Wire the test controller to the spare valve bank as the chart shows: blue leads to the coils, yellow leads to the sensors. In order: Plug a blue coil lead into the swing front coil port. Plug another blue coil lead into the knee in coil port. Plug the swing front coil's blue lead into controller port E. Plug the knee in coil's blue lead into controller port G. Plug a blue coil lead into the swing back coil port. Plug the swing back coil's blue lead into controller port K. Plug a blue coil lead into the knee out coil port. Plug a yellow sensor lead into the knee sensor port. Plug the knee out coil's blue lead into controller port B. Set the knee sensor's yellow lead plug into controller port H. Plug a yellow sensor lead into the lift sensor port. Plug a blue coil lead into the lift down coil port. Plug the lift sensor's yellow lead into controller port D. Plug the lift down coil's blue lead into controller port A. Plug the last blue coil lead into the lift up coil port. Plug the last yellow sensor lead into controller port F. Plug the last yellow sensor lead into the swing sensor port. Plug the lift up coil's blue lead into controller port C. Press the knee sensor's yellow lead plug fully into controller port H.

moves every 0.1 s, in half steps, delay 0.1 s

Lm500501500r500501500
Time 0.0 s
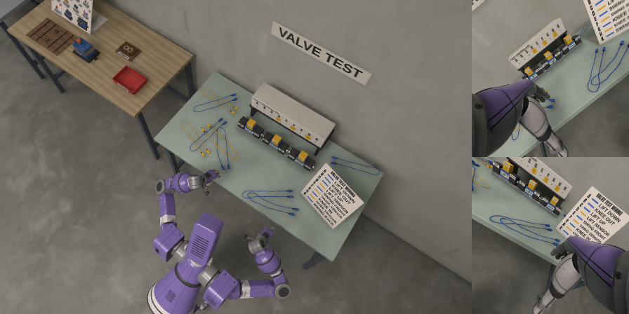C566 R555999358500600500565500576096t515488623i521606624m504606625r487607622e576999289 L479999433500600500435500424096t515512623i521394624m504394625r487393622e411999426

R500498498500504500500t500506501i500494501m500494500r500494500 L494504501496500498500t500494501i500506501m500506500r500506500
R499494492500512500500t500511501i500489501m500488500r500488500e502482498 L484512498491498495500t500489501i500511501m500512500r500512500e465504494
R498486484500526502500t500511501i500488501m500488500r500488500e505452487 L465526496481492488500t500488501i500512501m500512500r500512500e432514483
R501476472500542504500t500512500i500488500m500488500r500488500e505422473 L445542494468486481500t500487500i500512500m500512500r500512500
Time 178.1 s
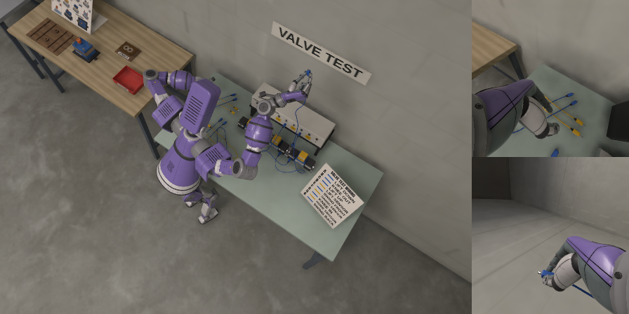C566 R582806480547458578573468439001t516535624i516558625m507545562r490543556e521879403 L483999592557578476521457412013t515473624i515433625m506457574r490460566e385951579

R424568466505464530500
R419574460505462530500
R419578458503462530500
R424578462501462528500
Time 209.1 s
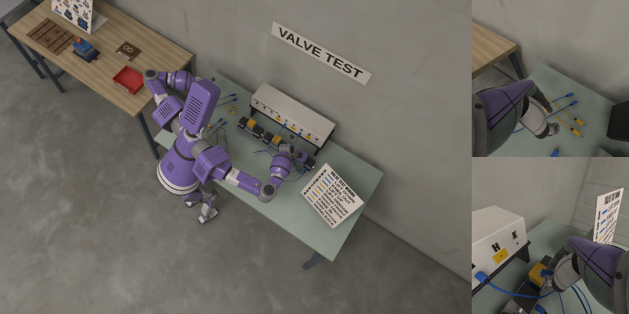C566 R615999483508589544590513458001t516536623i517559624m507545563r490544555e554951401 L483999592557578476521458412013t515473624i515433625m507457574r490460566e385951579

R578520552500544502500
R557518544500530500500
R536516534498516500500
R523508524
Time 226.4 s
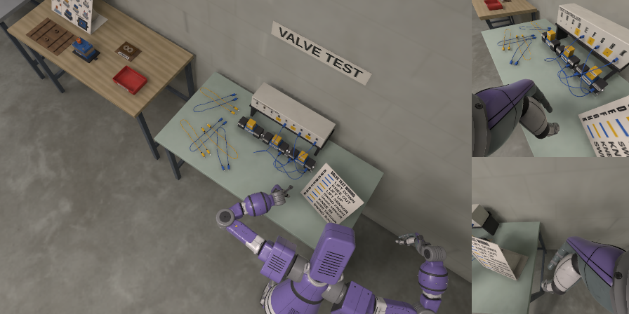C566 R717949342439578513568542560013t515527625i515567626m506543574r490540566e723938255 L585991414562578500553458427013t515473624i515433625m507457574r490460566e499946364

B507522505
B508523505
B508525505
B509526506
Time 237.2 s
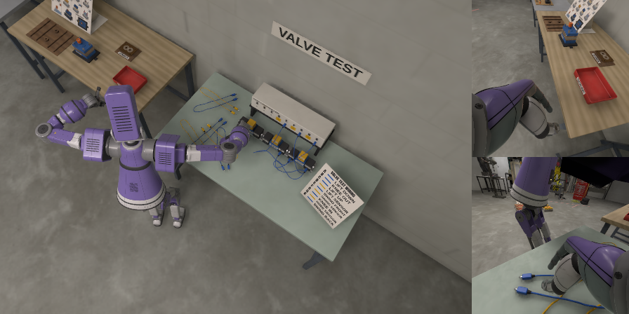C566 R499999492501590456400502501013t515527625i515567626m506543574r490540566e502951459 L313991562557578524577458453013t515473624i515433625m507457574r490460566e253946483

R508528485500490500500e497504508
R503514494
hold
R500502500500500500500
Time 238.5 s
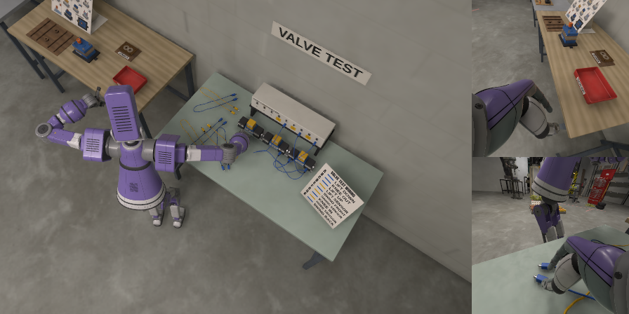C566 R502999481506590456401500488010t515529624i516565625m506543574r490540566e502953459 L313991562557578524577458453013t515473624i515433625m507457574r490460566e253946483

R501518494
R502510498
hold
hold
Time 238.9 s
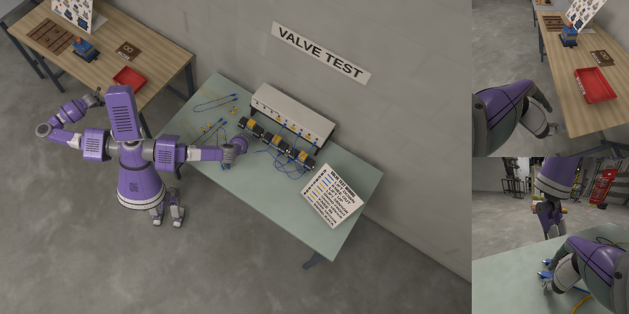C566 R503999479506590456401500486010t515529624i516565625m506543574r490540566e501955460 L313991562557578524577458453013t515473624i515433625m507457574r490460566e253946483

Rt500502500
Rt500503499i500498499
Rt501510497i501491497m500500498r500500498
Rt500501500i499501500m500500501r500500501
Rt501507498i501495499m500500499r500500499
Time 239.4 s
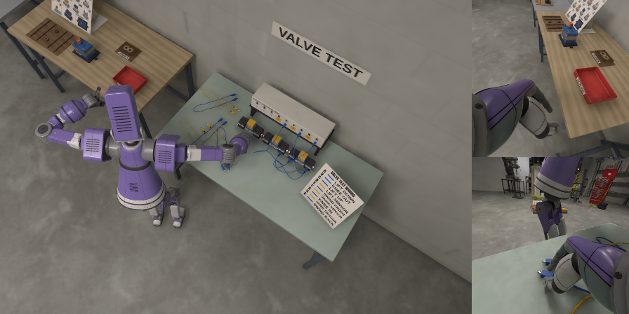C566 R503999479506590456401500486002t515534623i516561624m506543573r490540565e501955460 L313991562557578524577458453013t515473624i515433625m507457574r490460566e253946483

Rt501513496i502488497m500500497r500500497
Rt502519493i503482493r500500497
Rm500500497r500500497
Rt502517494i503483494m500500497r500500497
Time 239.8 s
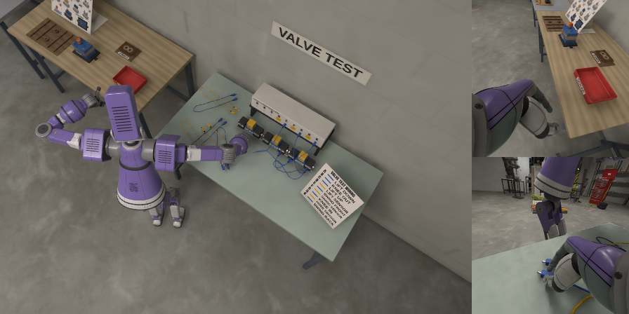C566 R503999479506590456401500486000t516537623i516560624m506543570r490540563e501955460 L313991562557578524577458453013t515473624i515433625m507457574r490460566e253946483

R500498502m500500497
R502496502t501516494i501486495m500500497r500500497
R502490500t501513495i501484493m500500497r500501497
R500480500t501513495i502482492m500500497
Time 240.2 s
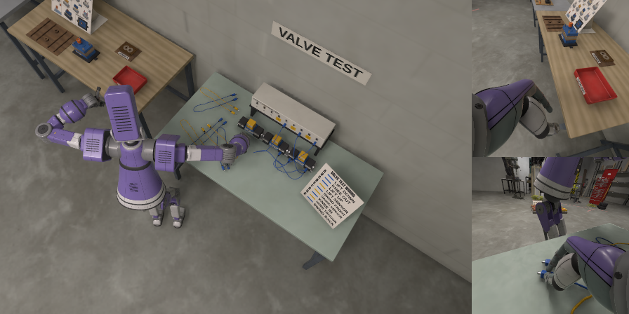C566 R503999479506590456401500486000t516542621i517558624m506543567r490541559e501955460 L313991562557578524577458453013t515473624i515433625m507457574r490460566e253946483

R500468502
R501462506i502481492m500501498r500501499
R501456508
R499456510
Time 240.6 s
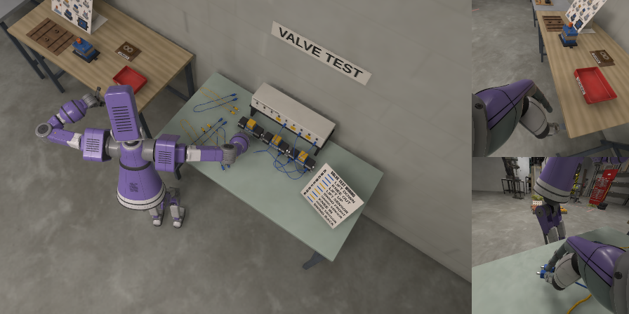C566 R503999480506590456401500486000t516542621i519558625m506544564r490542557e502952457 L313991562557578524577458453013t515473624i515433625m507457574r490460566e253946483

R499464506i502480491m500501499r499501499
R498474502
hold
Rt502515494i495484492
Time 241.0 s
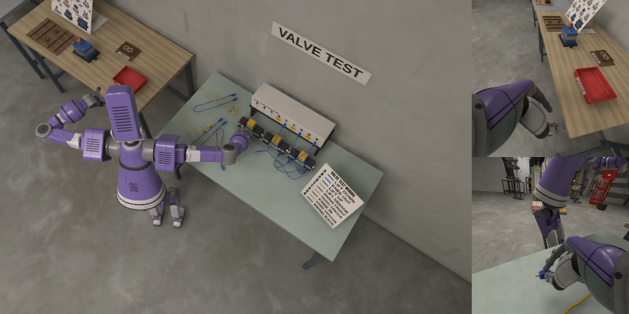C566 R503999481506590456401500486000t514543621i526555624m506545563r489543556e503948455 L313991562557578524577458453013t515473624i515433625m507457574r490460566e253946483

R500500500
hold
hold
Rt506511496i501480491
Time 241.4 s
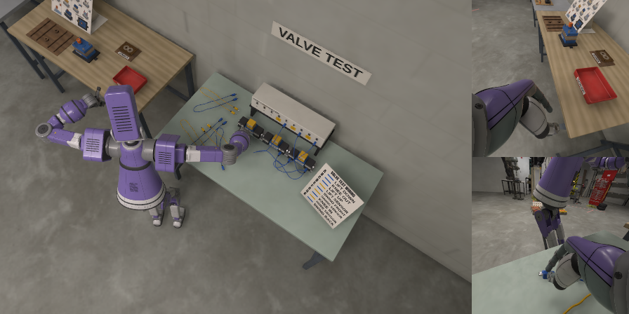C566 R503999481506590456401500486000t511545620i519559625m506545562r489543556e503948455 L313991562557578524577458453013t515473624i515433625m507457574r490460566e253946483

hold
hold
hold
Rt505512495i495483492
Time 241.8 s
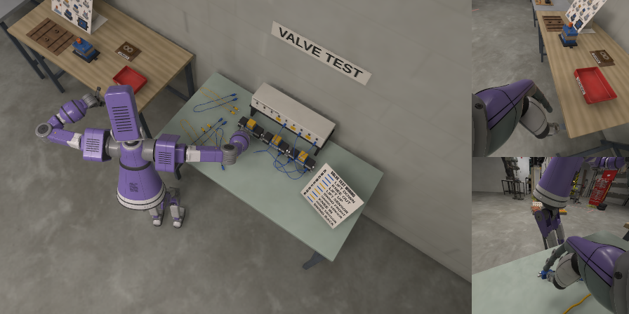C566 R503999481506590456401500486000t512545621i525556625m506545562r489543556e503948455 L313991562557578524577458453013t515473624i515433625m507457574r490460566e253946483

hold
hold
hold
hold
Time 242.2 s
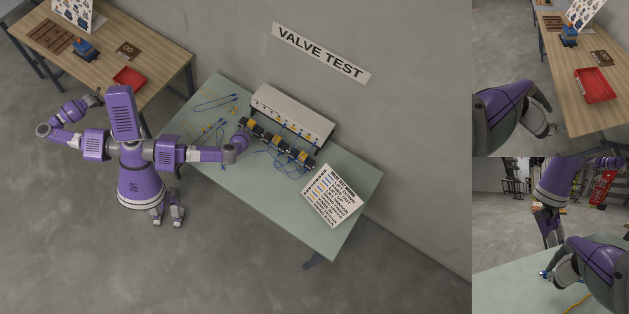C566 R503999481506590456401500486000t512545621i517559625m506545562r489543556e503948455 L313991562557578524577458453013t515473624i515433625m507457574r490460566e253946483

hold
Rt503511495i502479490
hold
Rt504512495i504479491
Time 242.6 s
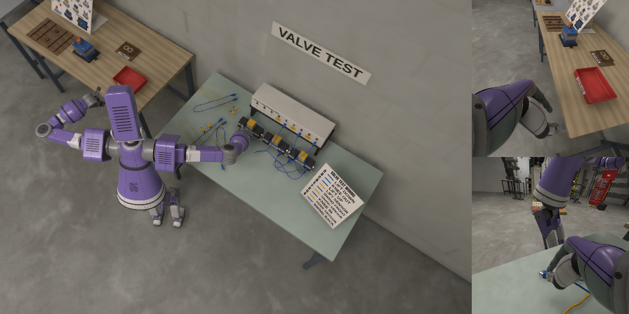C566 R503999481506590456401500486000t513544621i516559625m506545562r489543556e503948455 L313991562557578524577458453013t515473624i515433625m507457574r490460566e253946483

hold
R500498502t503510496i503485494
R499486506t501503499i501495498
R497474512t500499500i500501500
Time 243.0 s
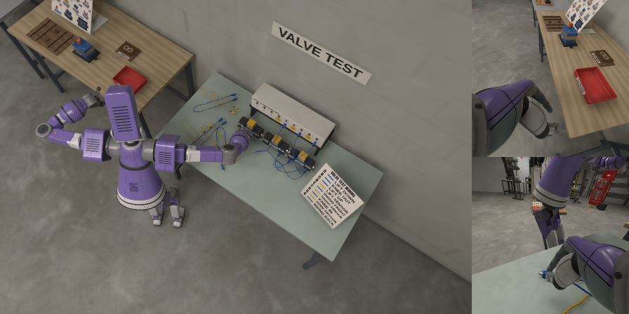C566 R503999481506590456401500486000t514544621i516559625m506545562r489543556e503948455 L313991562557578524577458453013t515473624i515433625m507457574r490460566e253946483

R493486533t499498500i499501500
R492506553t499498500i499502500
R493518551t500496500i500503500m500500501
R495516533t501488502i500507500m500500502r500498504
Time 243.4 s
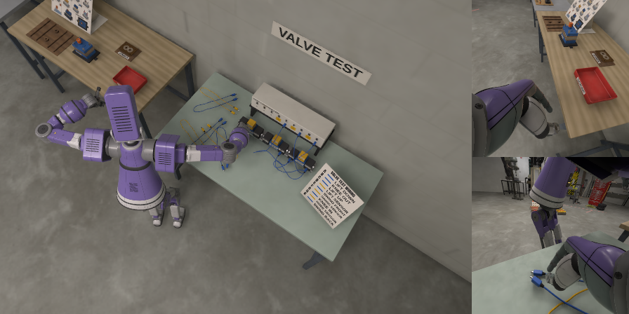C566 R501999489506590456401500486000t513542621i515561625m506545562r489543556e502950458 L313991561557578524577458453013t515473624i515433625m507457574r490460566e253946483

R497508514t502487502i500505500m500499507r501497506
Rt501489502m500499505r501498508
Rt501494501m500499507
Rm500500505r500500504
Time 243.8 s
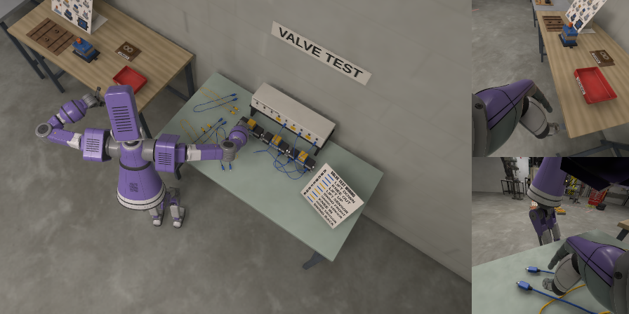C566 R501999492506590456401500486011t514529623i515567625m506544568r490540563e502953462 L313991561557578524577458453013t515473624i515433625m507457574r490460566e253946483

R500502498t501498501m500500505
R503508490m500500502
R506514481500502500500m500500502
R511524469500504500500
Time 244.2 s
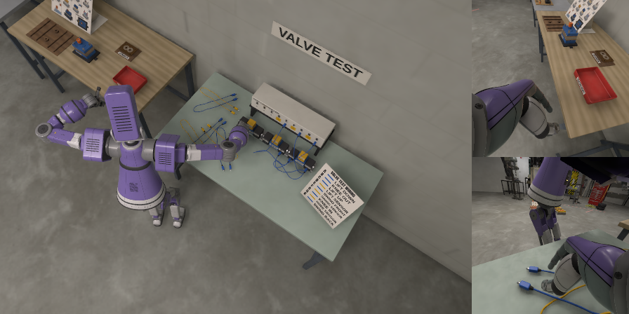C566 R501999491506590456401500487014t515526624i515567625m506543573r490540566e502953461 L313991562557578524577458453013t515473624i515433625m507457574r490460566e253946483

R514534460500504500500
R516540458500504500500
R516542460502504500500
R513544468
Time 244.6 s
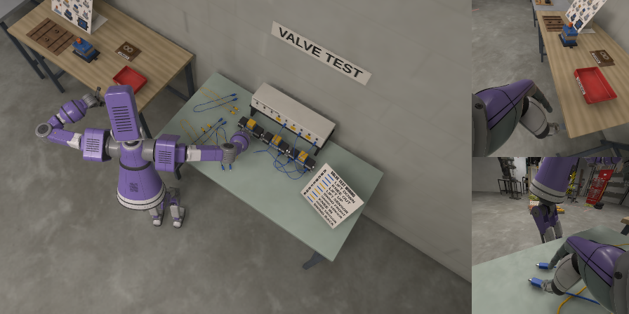C566 R504999483505590456401500490014t515526625i515567625m506543574r490540566e502953459 L313991562557578524577458453013t515473624i515433625m507457574r490460566e253946483

R508542479500502500500
R505530491
R504518496
hold
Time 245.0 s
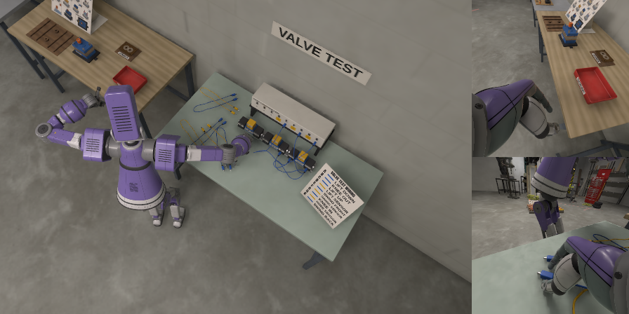C566 R506999479504590456400500491014t515526625i515567625m506543574r490540566e501957460 L313991562557578524577458453013t515473624i515433625m507457574r490460566e253946483

R500502500
Rt500502500i500498500
Rt500506499i500495499m500500499
Rt500512497i501489497m500500497r500500497
Rt501518495i502484495
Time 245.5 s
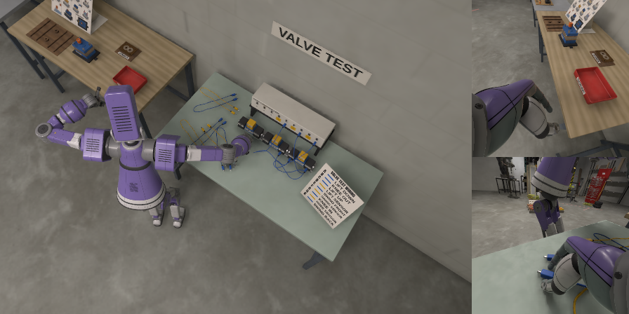C566 R506999479504590456400500491011t516528624i516565625m506543574r490540566e501957460 L313991562557578524577458453013t515473624i515433625m507457574r490460566e253946483

Rt502519494i503483494m500500497r500500497
Rt502517494i503485494m500500497r500500497
Ri503484494m500500497
Rt502517494i502483494m500500497r500500497
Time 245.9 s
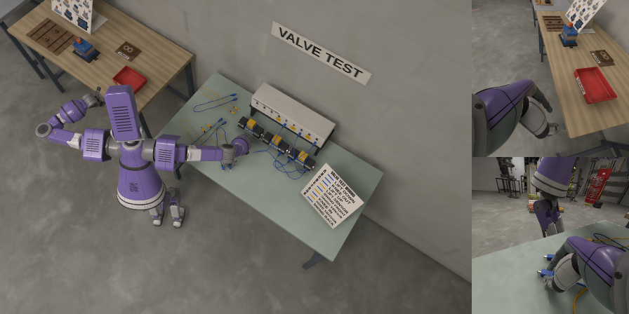C566 R506999479504590456400500491001t516536623i517559624m506543570r490540562e501957460 L313991562557578524577458453013t515473624i515433625m507457574r490460566e253946483

R500496500m500500497r500501497
R500488500i502482493m500500497
R500478500t502518493m500500497r500501498
R500468502
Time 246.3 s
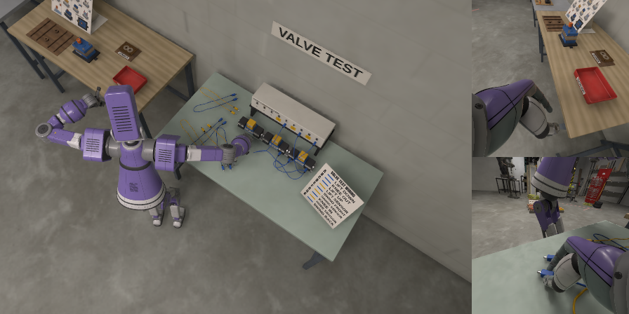C566 R506999479504590456400500491001t515536623i516559624m506543566r490541558e501957460 L313991562557578524577458453013t515473624i515433625m507457574r490460566e253946483

R498462504m500501498r500501498
R499456506
R499456506
R499462506
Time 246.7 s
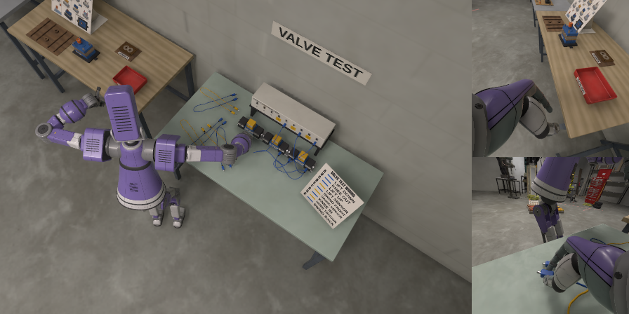C566 R506999480504590456400501491001t515536623i517559624m507544564r490542556e502952457 L313991562557578524577458453013t515473624i515433625m507457574r490460566e253946483

R498472504
hold
R500496500
hold
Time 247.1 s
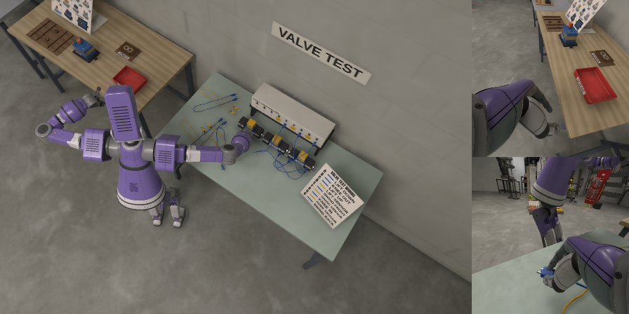C566 R505999481504590456400500491001t515536623i517559624m507544563r490542556e503949455 L313991562557578524577458453013t515473624i515433625m507457574r490460566e253946483

hold
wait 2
R500488504502504500500
R503474510504510498500
R506458523505526493500t503518494m500501499r500501500
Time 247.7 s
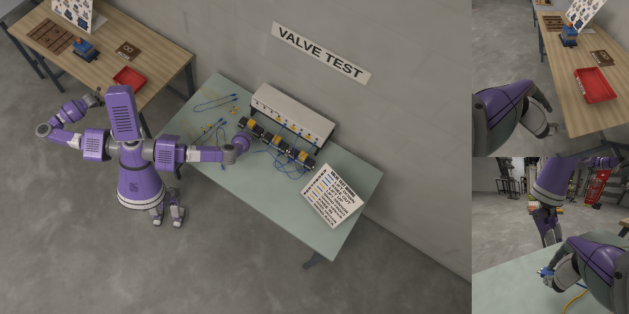C566 R505999481504590457400500492001t515536623i517559624m507544563r490542556e503948455 L313991562557578524577458453013t515473624i515433625m507457574r490460566e253946483

R508448535507542489500
R509446547508554485500
R511450551508560483500
R513456551506562483500
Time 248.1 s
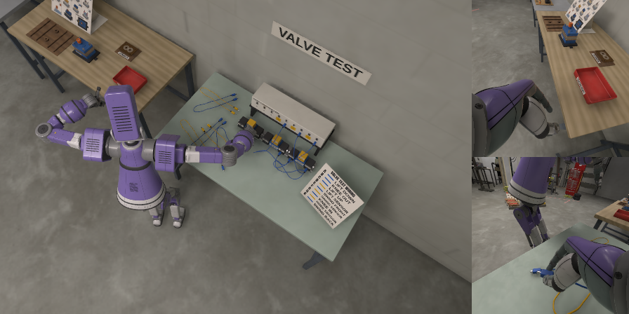C566 R507999488500592460402508518001t516536623i517559624m506545563r490543556e503942450 L313991562557578524577458453013t515473624i515433625m507457574r490460566e253946483

R517462546504562485500e499482472
R519466546503566486500
R519470542501566488500
R520472538497566488500
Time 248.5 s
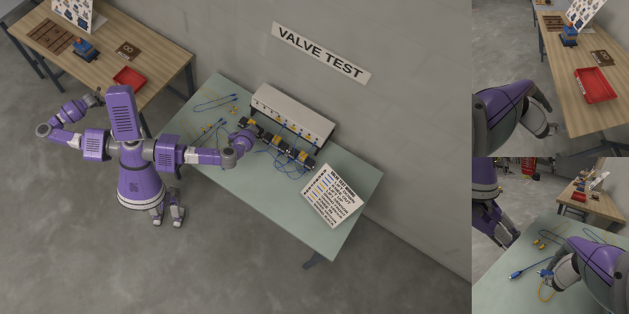C566 R510999499493593465422517561001t516536624i517559624m506545563r490543556e503938444 L313991562557578524577457453013t515473624i515433625m507457574r490460566e253946483

R520478538497566490500
R522480536495566490500
R523482532495566492500t504518493
R527482527495568494500
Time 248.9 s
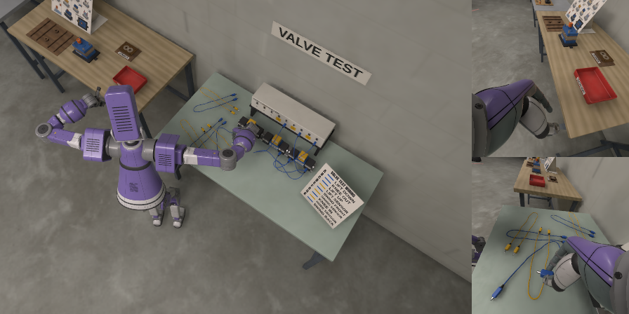C566 R514999507484593468460524588001t516536624i517559624m506545563r490543556e502934441 L313991562557578524577458453013t515473624i515433625m507457574r490460566e253946483

R529486525496568496500
R528490521496568498500
R530492521496570500500
R530494517496568500500
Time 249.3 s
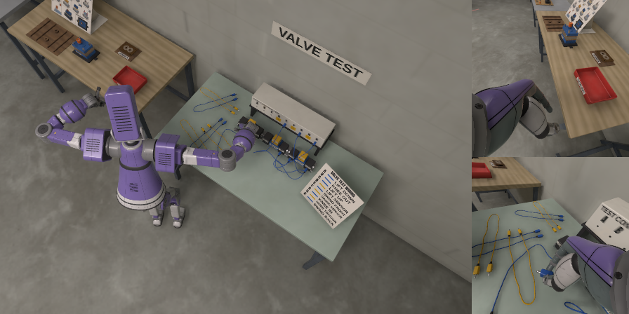C566 R519999512472593475508528596001t517536624i517559624m506545563r490543556e501931439 L313991562557578524577458453013t515473624i515433625m507457574r490460566e253946483

R532496515498568500500
R533498511500568502500
R533500507502568502500e497490492
R532502503502570502500
